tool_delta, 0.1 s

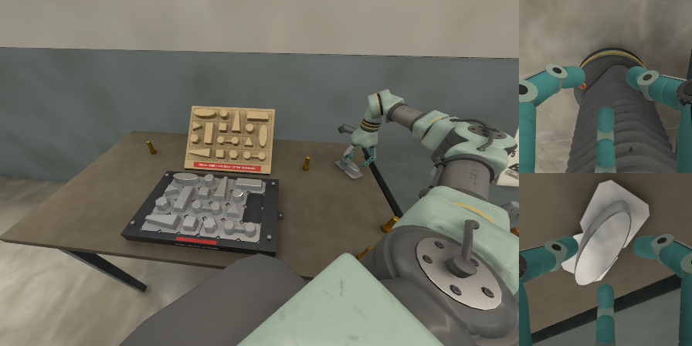R 401 467 572, 0 100 0, 93 0 36, 56, tips 0 -36 147, 31 18 147, -31 18 147. L -504 405 -6, 0 100 0, -24 0 97, 43, tips 0 30 146, 26 -15 146, -26 -15 146. Base. Camera 492, 0 69 73, 100 0 0

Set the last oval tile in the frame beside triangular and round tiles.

R499500517500500500501t500500500i500500500m499500500 L500500500500500500501t500500500i500500500m500500500 B500500500
